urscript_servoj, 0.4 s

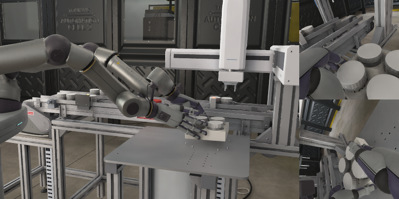R joints -21 78 65 -9 -28 107, 773 133 137, 43 90 6, 77 -33 -55, 37, tips 61 114 81, 33 159 106, 6 178 100, -23 169 94. L joints -4 76 53 -81 31 113, 826 187 52, 28 -23 -93, -72 -70 -4, 95, tips 11 -2 139, 29 -121 135, 5 -106 138, -16 -100 134. Camera 722 -1014 378, -7 98 -18, 100 7 1
servoj([-0.3651, 1.3647, 1.1415, -0.1638, -0.4827, 1.8698]) # right
rq_move(165) # right
set_thumb([0.061, 0.114, 0.081]) # right
set_index([0.033, 0.159, 0.106]) # right
set_middle([0.006, 0.178, 0.100]) # right
set_ring([-0.023, 0.169, 0.094]) # right
servoj([-0.0681, 1.3222, 0.9190, -1.4125, 0.5452, 1.9701]) # left
rq_move(25) # left
set_thumb([0.011, -0.002, 0.139]) # left
set_index([0.029, -0.121, 0.135]) # left
set_middle([0.005, -0.106, 0.138]) # left
set_ring([-0.016, -0.100, 0.134]) # left

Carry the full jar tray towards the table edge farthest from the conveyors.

servoj([-0.3557, 1.3938, 1.1236, -0.3204, -0.5521, 2.0203]) # right
rq_move(203) # right
set_index([0.033, 0.159, 0.105]) # right
set_middle([0.005, 0.146, 0.132]) # right
set_ring([-0.020, 0.141, 0.124]) # right
servoj([-0.0836, 1.3227, 0.9291, -1.4392, 0.5246, 1.9789]) # left
rq_move(62) # left
set_thumb([0.017, -0.006, 0.140]) # left
set_index([0.028, -0.105, 0.140]) # left
set_middle([0.005, -0.091, 0.137]) # left
